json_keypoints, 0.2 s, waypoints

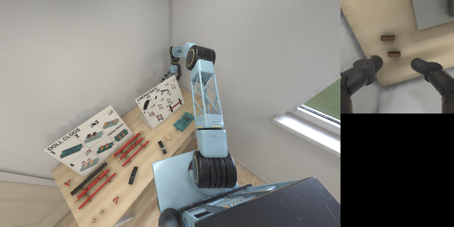R 931 -120 135, -5 1 -100, -20 98 3, 41, tips 0 -33 176, 30 125 157, 0 31 178, -30 125 157. Base. Camera 10 183 906, 56 -16 -81, -27 -96 0
{"arm": {"points": [937.3, -121.7, 255.2, 937.0, -149.7, 134.6, 924.7, -90.1, 136.2], "thumb": [0.0, -33.2, 176.0], "index": [30.3, 124.7, 156.8], "middle": [0.0, 31.0, 178.3], "ring": [-30.3, 124.5, 157.1]}, "base": [0.0, 0.0, 0.000]}

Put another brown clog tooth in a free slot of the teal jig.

{"arm": {"points": [931.1, -126.3, 216.4, 935.5, -159.0, 97.0, 922.2, -99.3, 95.8], "thumb": [0.0, -32.5, 176.0], "index": [30.3, 124.2, 157.5], "ring": [-30.3, 124.3, 157.5]}, "base": [0.1, 0.0, 0.000]}
